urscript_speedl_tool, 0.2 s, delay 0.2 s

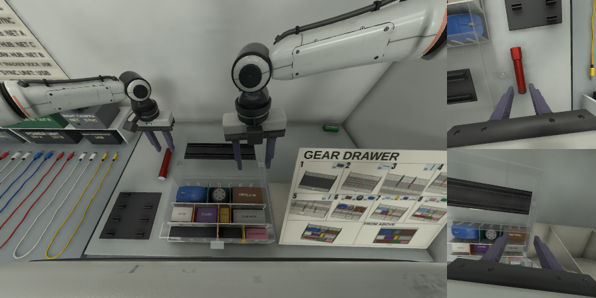R 87 366 232, 15 98 -10, 99 -16 -3, 68. L -230 464 367, 0 100 0, -100 0 0, 42. Base. Head 0 52. Camera 516, 0 79 62, 100 0 0

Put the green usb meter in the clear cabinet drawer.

speedl(in_tool([0.201, 0.052, 0.004, 0.21, 0.28, 0.01]), a=5) # right
rq_move(120) # right
speedl(in_tool([0.000, 0.000, 0.000, 0.00, 0.00, 0.00]), a=5) # left
rq_move(171) # left
set_base([0.000, 0.000, 0.00])
set_head([0.00, 0.00])
